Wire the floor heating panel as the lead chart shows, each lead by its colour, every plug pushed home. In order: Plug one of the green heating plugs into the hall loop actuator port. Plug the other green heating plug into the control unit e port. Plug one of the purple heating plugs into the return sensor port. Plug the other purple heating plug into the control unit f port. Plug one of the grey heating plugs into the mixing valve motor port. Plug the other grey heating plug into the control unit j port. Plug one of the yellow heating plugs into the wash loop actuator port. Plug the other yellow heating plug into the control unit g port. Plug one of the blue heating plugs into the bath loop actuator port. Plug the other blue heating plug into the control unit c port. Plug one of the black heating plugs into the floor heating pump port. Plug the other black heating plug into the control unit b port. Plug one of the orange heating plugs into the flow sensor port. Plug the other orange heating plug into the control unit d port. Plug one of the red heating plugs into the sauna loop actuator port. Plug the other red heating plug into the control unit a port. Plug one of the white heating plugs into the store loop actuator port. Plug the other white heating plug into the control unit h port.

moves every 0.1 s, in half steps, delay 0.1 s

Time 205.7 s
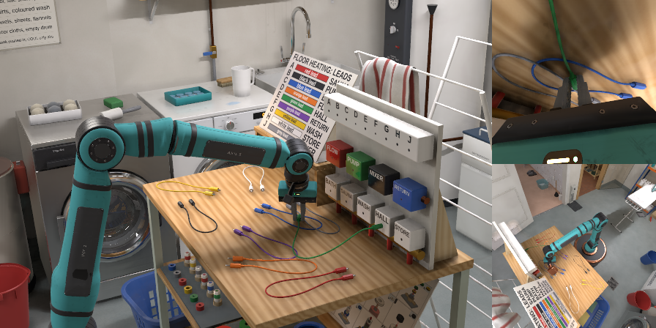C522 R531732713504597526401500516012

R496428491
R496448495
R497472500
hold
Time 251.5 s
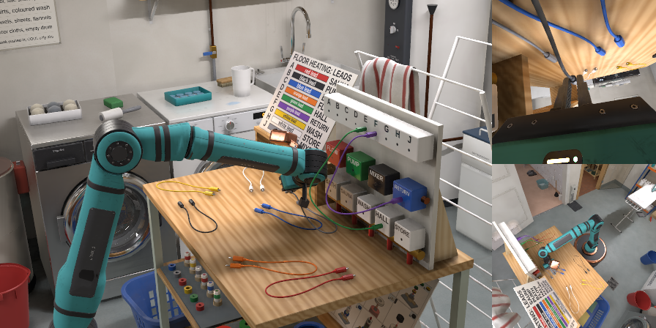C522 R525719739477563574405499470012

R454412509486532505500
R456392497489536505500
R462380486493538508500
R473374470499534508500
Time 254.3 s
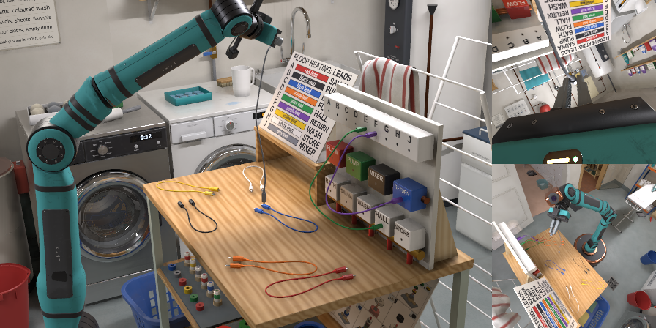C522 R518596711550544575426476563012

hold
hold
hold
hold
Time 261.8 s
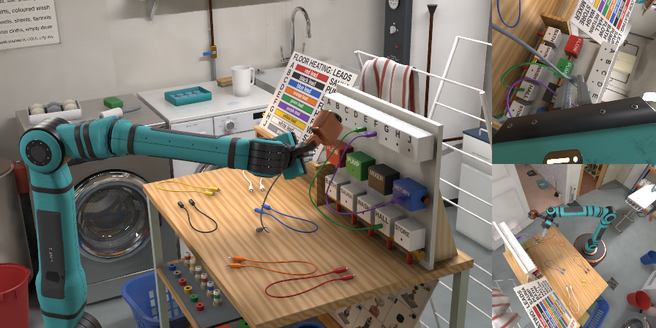C522 R535666666549530582475415546012

R545592453522500516500
R569568486515500511500
R586542516
R590522531504500502500
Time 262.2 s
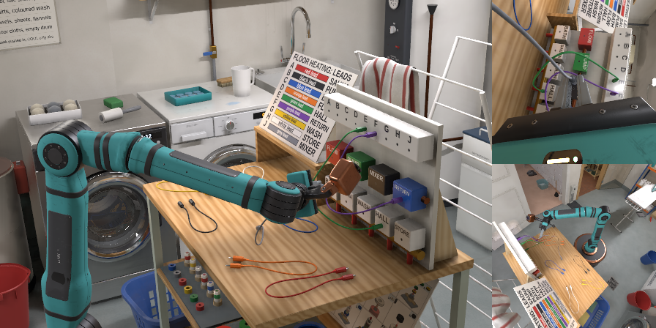C522 R543683656547523586485407533012

R584510537
R584504540
R583502539
R583504539
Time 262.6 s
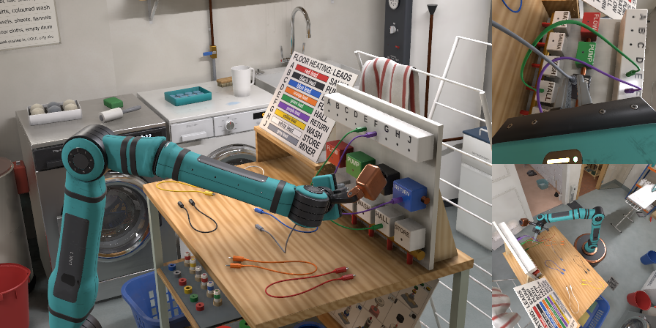C522 R556687661546522586486406531012

R570502535
R556500529
R533496518
hold
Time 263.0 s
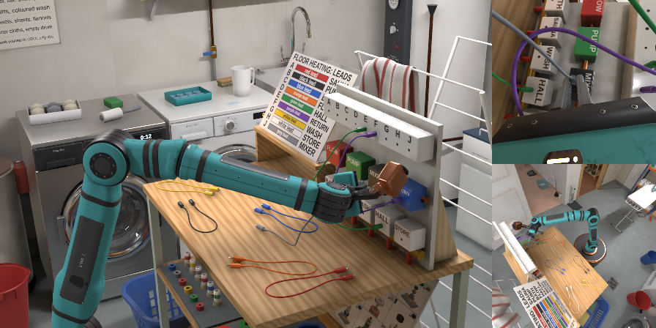C522 R572688668546522586486406531012

hold
hold
hold
hold
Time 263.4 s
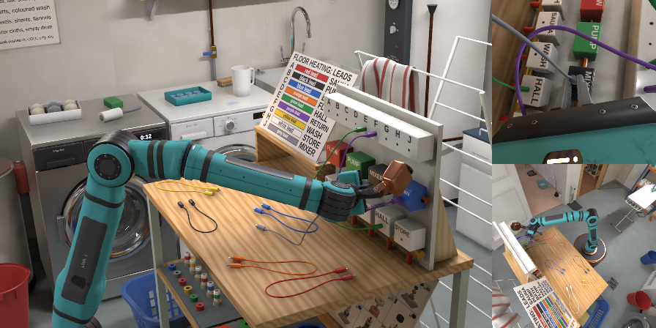C522 R574688669546522586486406531012

hold
hold
R499496498
R502498499500498500500
R507498500
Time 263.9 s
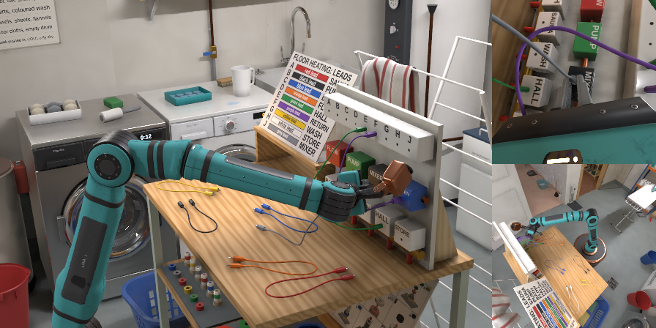C522 R574688669546522586486406531012

R514498505
R516498508
R517498510
R518498507500500500500
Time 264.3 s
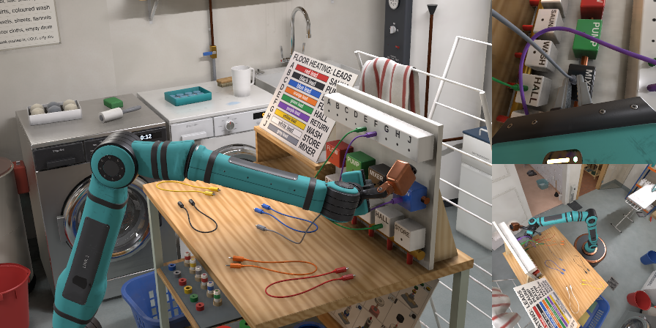C522 R576688669546522586486406531012

R518496507
R515496507
hold
hold
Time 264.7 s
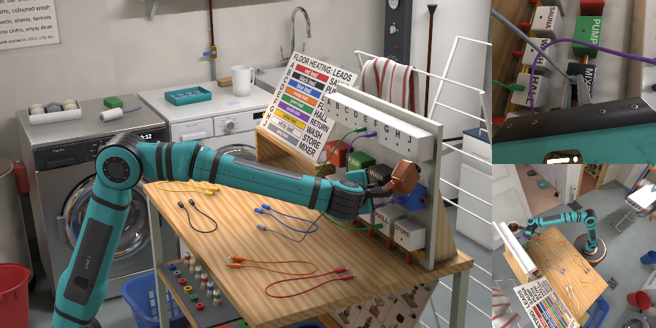C522 R578688670544522587486406531012

hold
R507496502
hold
hold
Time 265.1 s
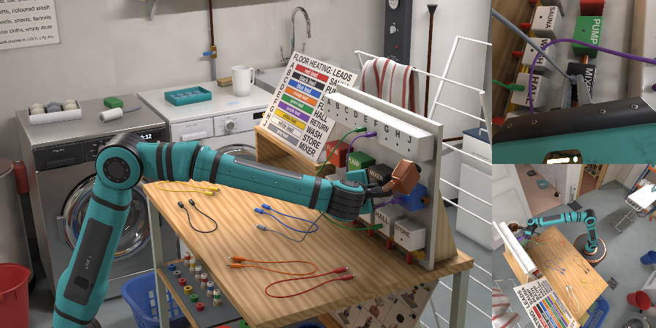C522 R578688670544522587486406531012

hold
R501496502
R497496500500504500517
R494496499
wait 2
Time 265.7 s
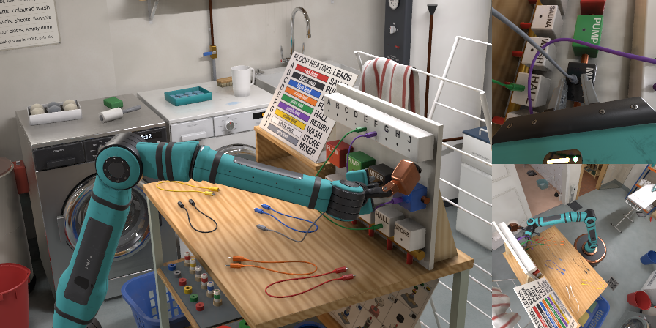C522 R578688670545522587486406531026

R493492498
R481492484
R465488469
R435484451500496500500
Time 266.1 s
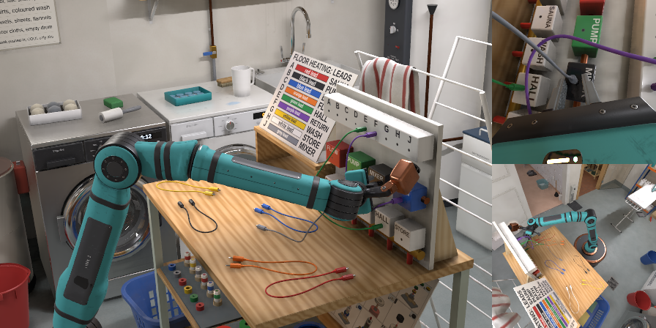C522 R577688669546522586487406531029

R410480442498490501500
R386478442498484504500
R370480454495476506500
R360480464491468509500
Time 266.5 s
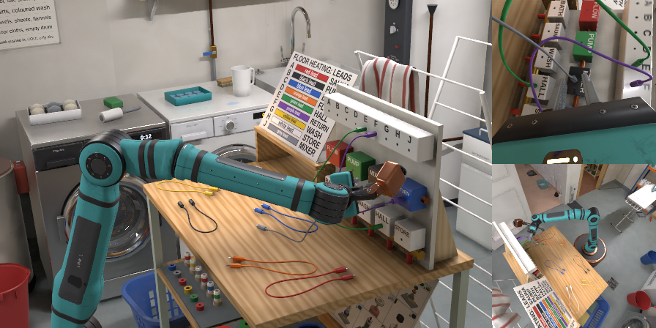C522 R564685660542523588486406531029

R357480474488464507500
R360480491481458501500
R363484509474452494500
R371490527466446488500
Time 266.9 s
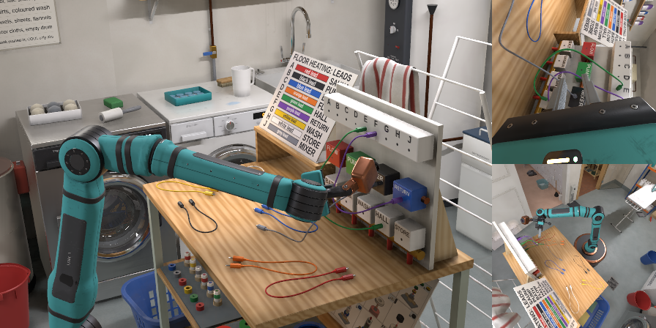C522 R540682655523530593483408534029

R382494539463440483500
R395504547462438478500
R406512551464434474500
R417524556466432470500
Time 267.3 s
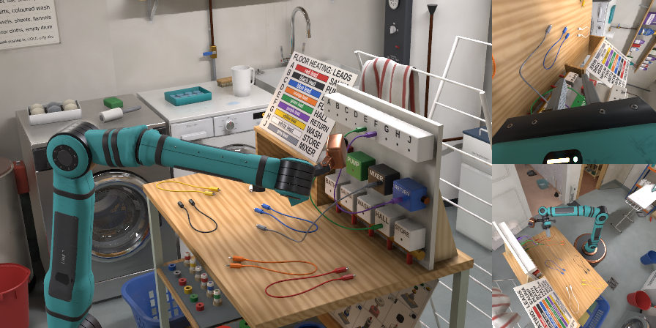C522 R522681660500545589465416543029

R427532559469432468500
R438538560472432466500
R447542559475430466500
R459548560478430464500
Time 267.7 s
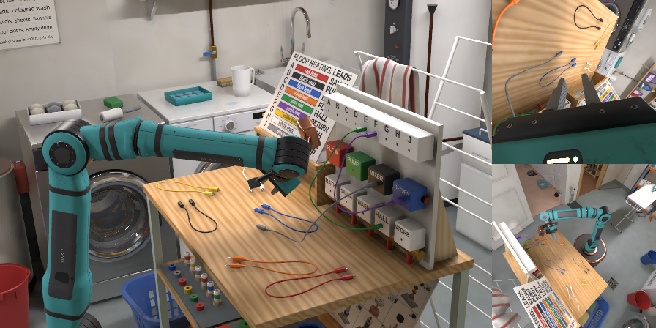C522 R507687671476566571432436536029

R469554562483430463500
R474560563487432462500
R477562564490432463500
R485566561494434462500
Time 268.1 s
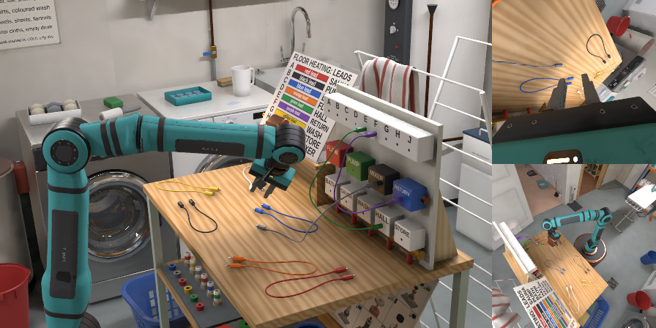C522 R501696682467580550410457509029

R491568559497434462500
R501572559501436464500
R508572561504436465500
R513572558508440467500
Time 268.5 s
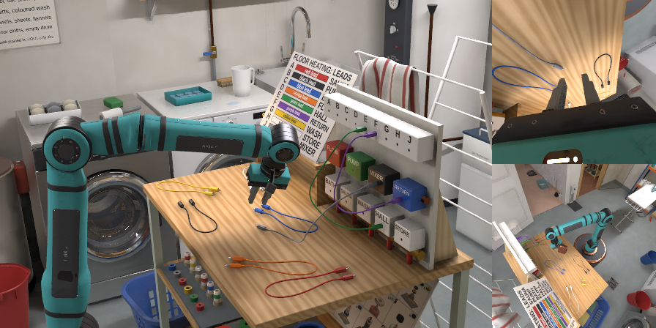C522 R500708692469589534407478472029

R515566554509444471500
R514554539508456477500
R512538531507468485500
R507520517506484491500
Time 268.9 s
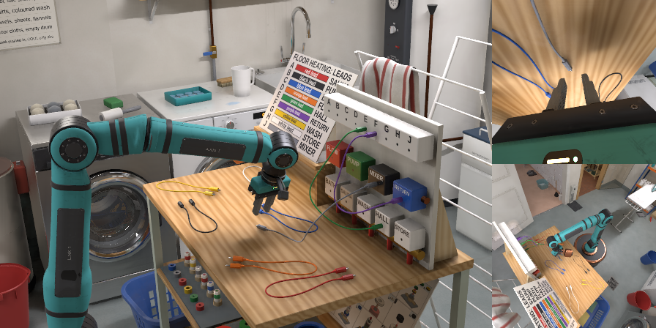C522 R503721701474592528419496441029

R501508509
hold
hold
hold
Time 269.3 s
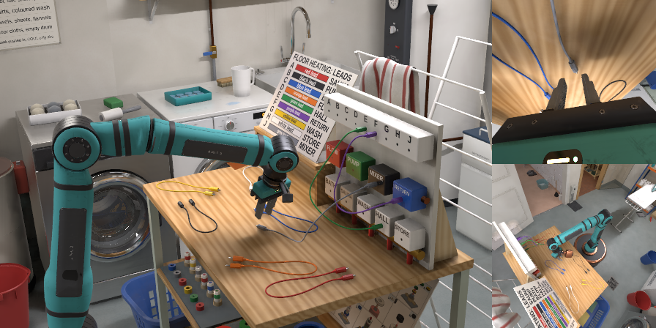C522 R504724704476593529424500435029

R497512502
R497528502
R494544502500502500500
R490548500
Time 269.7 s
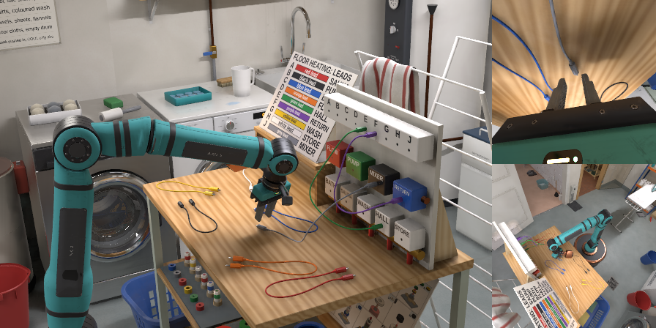C522 R504727704476593529424500436029

R492544499
R494534499
R499520498
hold
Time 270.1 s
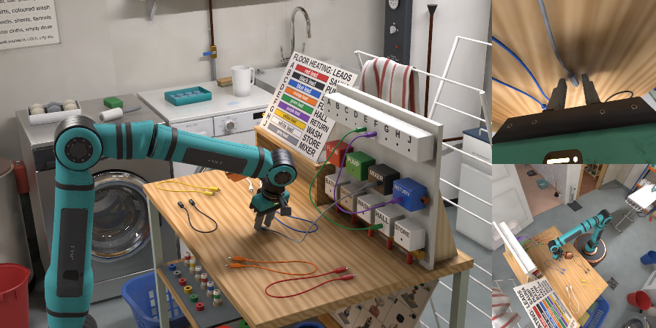C522 R503734704476593529423500436029

R497500500
R497500500499500498471
hold
hold
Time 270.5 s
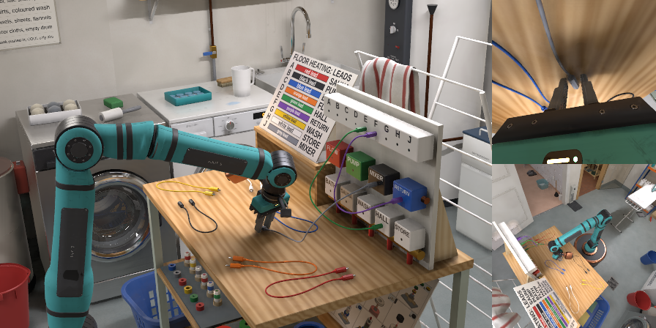C522 R503735704476593529423500436025

hold
R498496501
R498482501
R498464501
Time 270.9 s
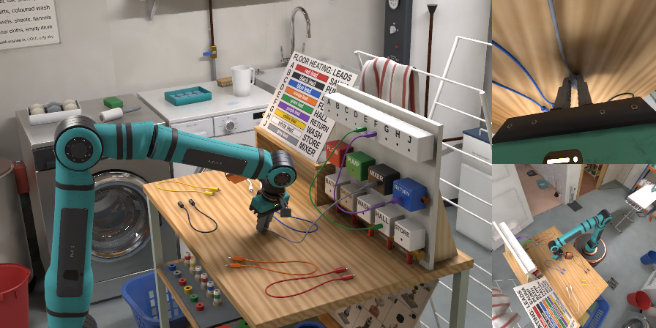C522 R503735704476593529423500436013

R498442501
R497430502
R498434501
R498446501
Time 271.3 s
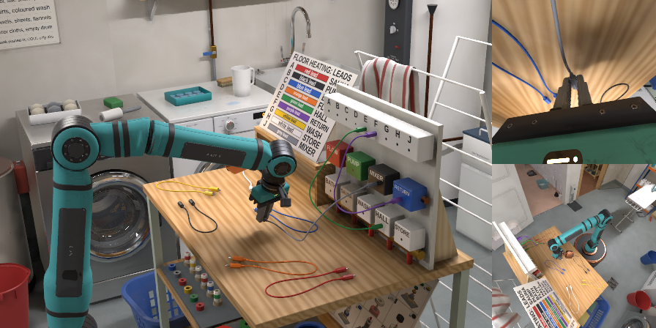C522 R503726704477593529423500436013

R500466500
hold
hold
hold
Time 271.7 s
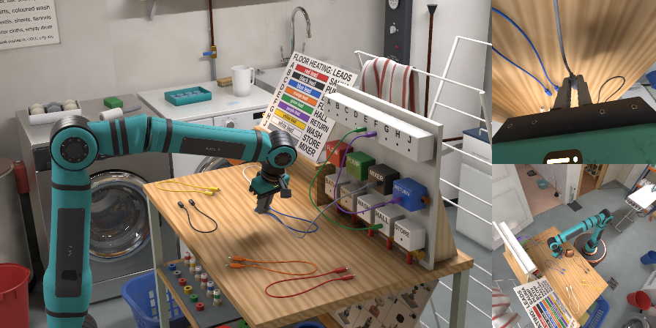C522 R503720704476593529423500436013

R498484487500508500500
R499470468502518499500
R505446446505530496500
R512428429505540494500
R520414419505548494500
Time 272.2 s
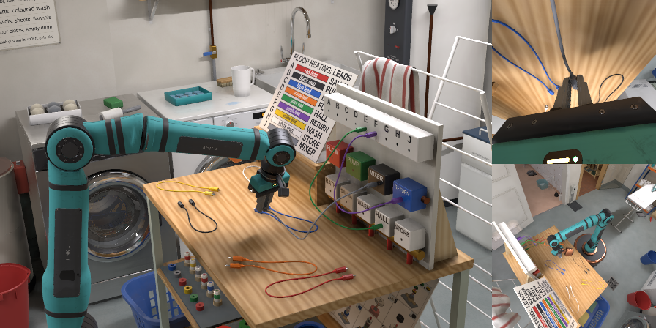C522 R503716699479593532418501443013

R526408414504552492500
R535408412502554493500
R541410410501556492500
R546414414500556490500
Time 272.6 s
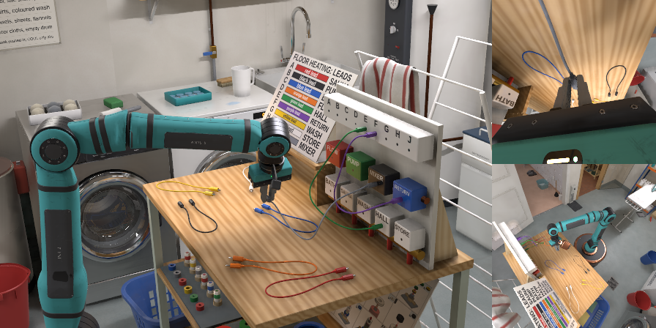C522 R508701685493592539405506470013

R551416418500556490500
R559414417500556490500
R566414417500556490500
R571416418497556490500
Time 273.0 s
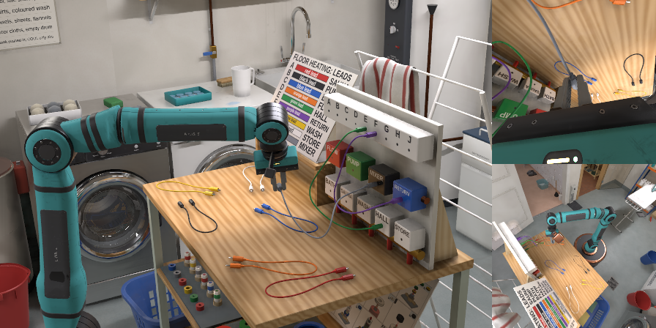C522 R517687670511592538401510504013

R577420422496556491500
R578424428496556491500
R582424430496556491500
R589426435494556492500
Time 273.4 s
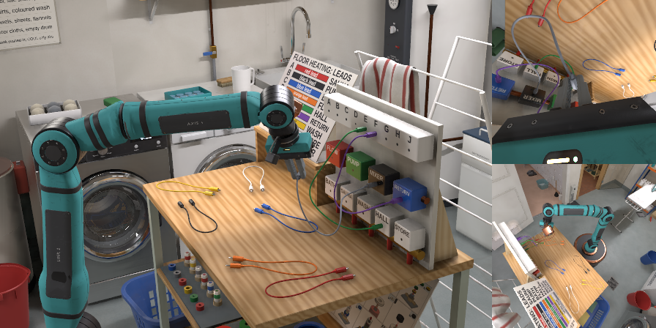C522 R528674658525591532406514532013

R599428435494556492500
R607432436492556493500
R611432438492556493500
R612436440491554494500
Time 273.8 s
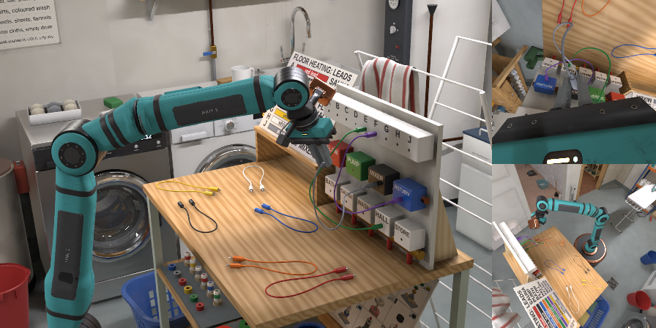C522 R546661644538591517426519564013

R612440443491552494500
R613454455492546496500
R612470470494540495500
R604494496495528496500
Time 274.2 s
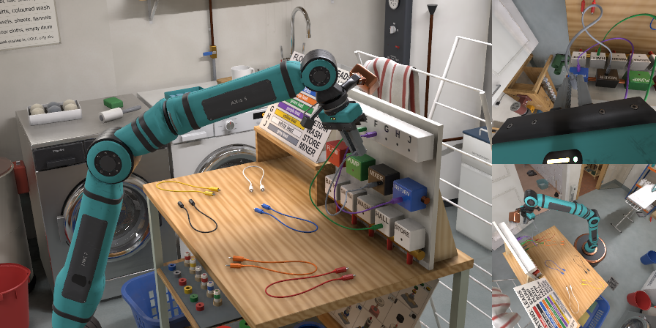C522 R566650634543590501449523583013

R591512515496516498500
R572520524
R554520523
R531512515
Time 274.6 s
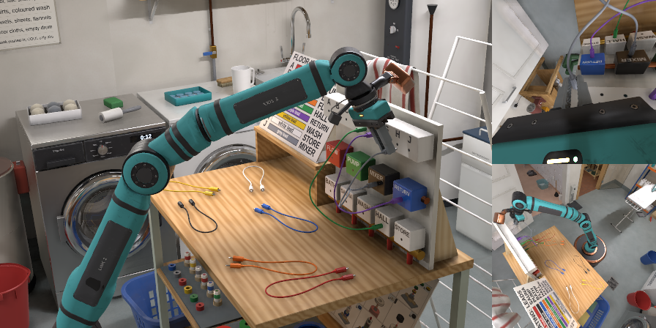C522 R583651634543590493461525588013

hold
hold
hold
hold
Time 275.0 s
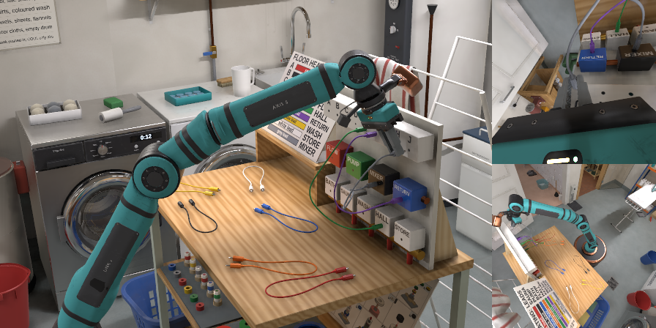C522 R587653636543590493461526588013

R500500507
R504500512
R508500514
R512498513
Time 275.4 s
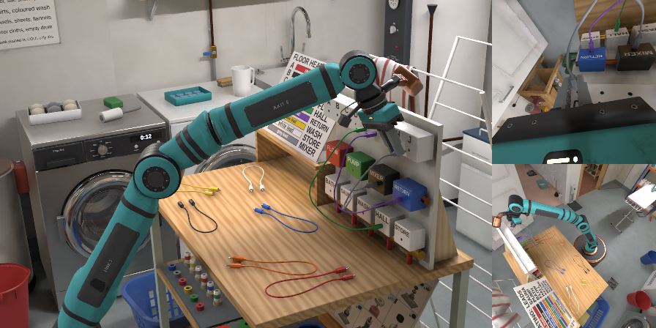C522 R588654637543590493461526588013

R515496511
R518496511
R518498511
R519500513500500500500
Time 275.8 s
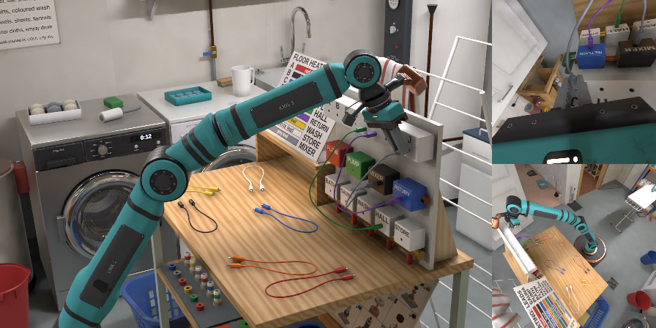C522 R590653639543590493461526588013

hold
hold
R508500507
hold
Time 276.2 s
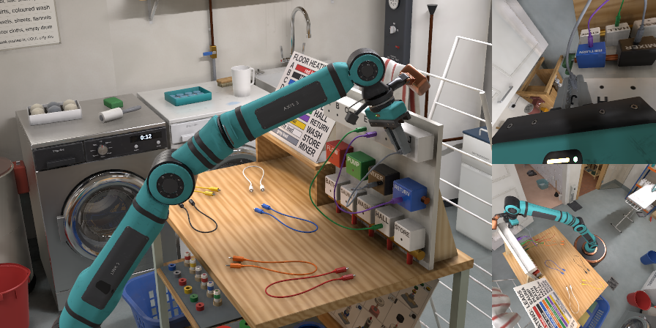C522 R592653639542591492461526588013

hold
R505500506
R501500504502498496516
R499500506
hold
